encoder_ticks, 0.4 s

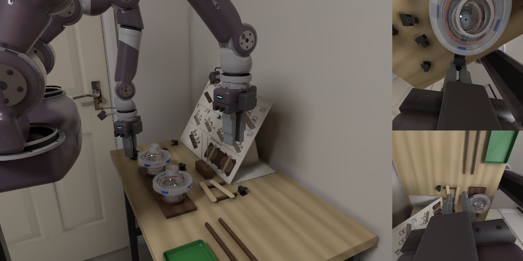R joints -2 27 20 90 0 42 76, 485 -174 232, 1 0 -100, -96 -27 -1, 20. L joints -1 37 27 127 -2 -12 -41, 296 185 75, 0 -1 -100, -68 -73 0, 11. Torso joints 834. Base. Camera 161 -704 483, 37 86 -35, 92 -40 -1
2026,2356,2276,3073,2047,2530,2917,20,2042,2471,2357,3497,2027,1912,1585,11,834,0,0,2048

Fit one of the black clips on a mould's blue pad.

2026,2356,2276,3073,2047,2530,2917,20,2014,2483,2343,3473,2022,1937,1617,0,834,0,0,2048
